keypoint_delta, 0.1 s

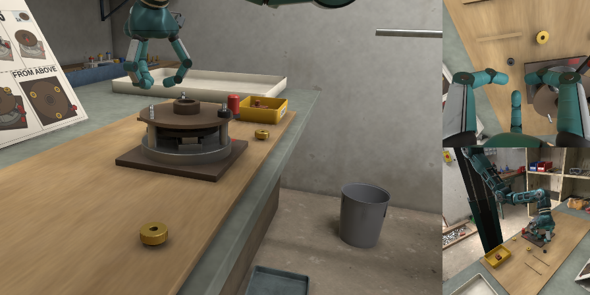R -126 132 707, 1 100 0, 54 -1 -84, 31, tips 0 -24 137, 21 12 136, -20 12 136. Base. Camera 237, 1 34 94, 100 -2 0

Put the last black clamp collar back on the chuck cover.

R494536508498500496496501505t500500500i500500500m500500500
